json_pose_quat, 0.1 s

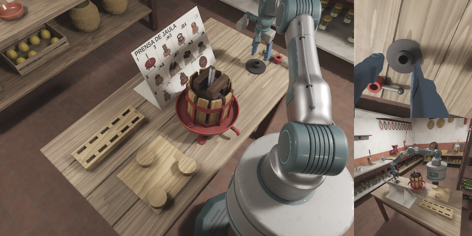R 426 -609 86, 0 0 -100, 100 -6 0, 56. Base. Camera 98 430 1029, 35 -43 -83, -79 -62 -1
{"arm": {"position": [0.426, -0.609, 0.086], "rotation": [0.003, -0.728, -0.686, 0.000], "gripper": 0.056}, "base": [0.000, 0.000, 0.000]}

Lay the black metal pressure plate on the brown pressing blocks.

{"arm": {"position": [0.427, -0.610, 0.071], "rotation": [0.000, -0.728, -0.686, 0.001]}}
